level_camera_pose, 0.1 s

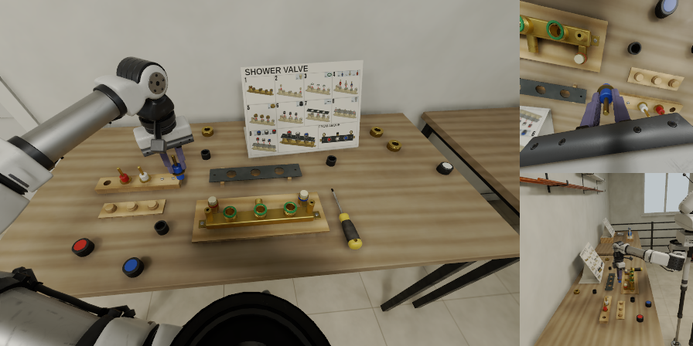R -212 405 403, 0 100 0, -87 0 -49, 21. Base. Head -6 47. Camera 562, 0 73 68, 100 0 0
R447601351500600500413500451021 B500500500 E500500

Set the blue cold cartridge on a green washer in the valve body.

R461601348500600500412500453011
